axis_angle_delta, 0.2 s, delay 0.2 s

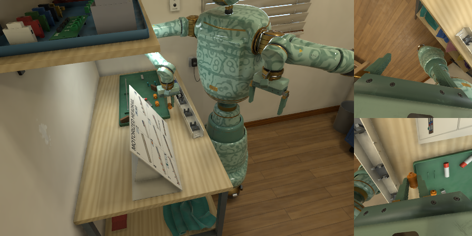R 406 -93 70, -2 -4 -100, 87 -49 0, 23. L 311 385 247, 0 1 -100, 0 -100 -1, 110. Base. Camera 998 686 735, -50 -61 -61, -74 67 -6

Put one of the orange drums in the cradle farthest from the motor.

right position: -2.3 9.5 -0.3; rotation: -0.83 0.51 0.24 3.9; gripper: 0.0
left position: 0.0 0.0 0.0
base: 0.0 0.0 0.0
